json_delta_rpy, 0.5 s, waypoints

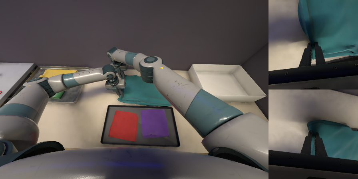R 688 119 16, 0 -15 -99, -1 -99 15, 11. L 516 118 16, 0 -16 -99, -1 -99 16, 11. Base. Camera 127 5 672, 57 2 -82, 3 -100 0

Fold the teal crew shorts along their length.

{"right": {"position": {"x": 0.4, "y": -3.2, "z": -2.3}, "rotation": {"roll": -1.3, "pitch": -0.4, "yaw": 0.0}, "grip": 0.03}, "left": {"position": {"x": -0.3, "y": -1.5, "z": -2.8}, "rotation": {"roll": -1.1, "pitch": 0.0, "yaw": 0.0}, "grip": 0.04}}
